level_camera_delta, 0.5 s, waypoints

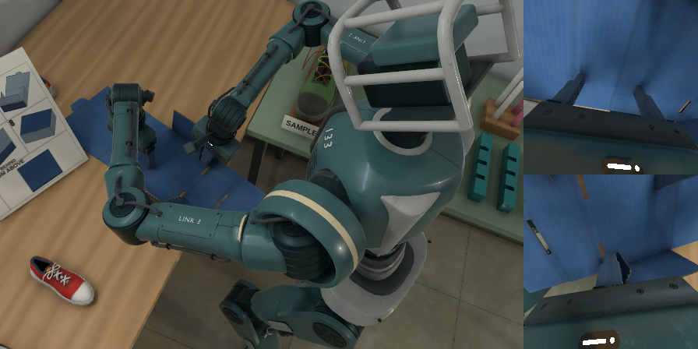R -3 1002 696, -20 97 11, -80 -22 56, 0. L -180 1023 708, 0 100 0, 82 0 -57, 88. Base. Camera 1838, 11 83 55, 99 -13 0

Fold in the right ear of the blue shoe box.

R493501512501500499500 L499514499500500500499 B500500500
